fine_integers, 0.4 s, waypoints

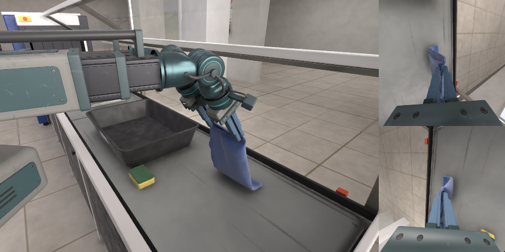R 403 -672 253, 39 -39 -84, -61 57 -55, 5. L 484 -594 254, 39 -39 -83, 61 -57 55, 7. Camera -139 -611 529, 90 13 -42, 13 -99 -1
40302,-67247,25334,-11155,25937,-7832,483,48351,-59436,25382,23748,10182,2809,678

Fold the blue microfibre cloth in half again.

33831,-60853,22330,-11920,27721,-3854,532,41945,-52940,22380,26480,11344,1444,553
